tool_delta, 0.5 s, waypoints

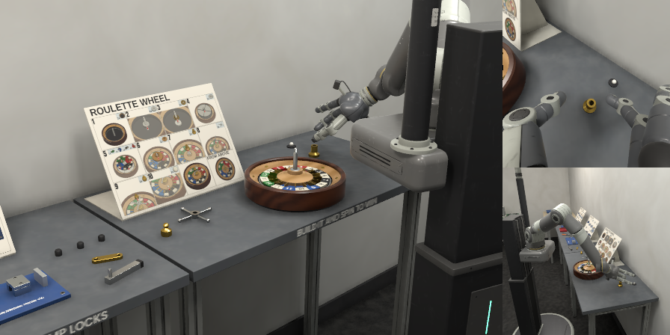R 216 612 1984, -76 63 17, 16 -6 98, 71, tips 0 -48 175, 30 123 159, 0 46 178, -30 125 157. Base. Camera 701, 0 35 94, 100 0 0

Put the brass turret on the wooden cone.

R488516518498507505501t500500500i500502498m500500500r500499501 B500500500
